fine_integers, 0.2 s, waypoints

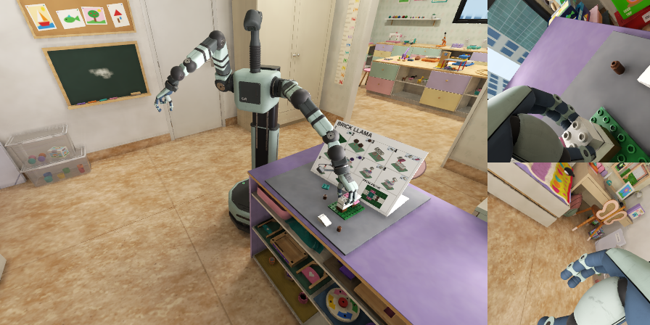R 521 -305 332, 0 0 -100, 50 -87 0, 47, tips 13 9 104, 20 69 105, 5 69 105, -8 34 55. L 514 648 77, 2 1 -100, -54 -84 -2, 26, tips 13 -18 104, 20 -56 105, 6 -56 105, -8 -37 46. Base. Camera 1346 641 752, -73 -42 -55, -48 88 -3
52122,-30502,33205,30361,8057,-40,4688,1252,938,10425,1975,6886,10537,518,6887,10490,-848,3404,5525,51389,64812,7687,-30021,8778,-207,2561,1317,-1783,10439,1993,-5616,10473,591,-5593,10480,-828,-3652,4637,0,0,0

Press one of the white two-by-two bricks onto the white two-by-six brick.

52304,-30255,33224,30338,8051,-70,4741,1259,946,10427,1973,6904,10537,513,6941,10483,-846,3403,5535,51309,64832,7183,-30118,8803,-106,1079,1596,-4456,9623,1842,-4450,10128,504,-4376,10047,-827,-3655,4631,2,6,0
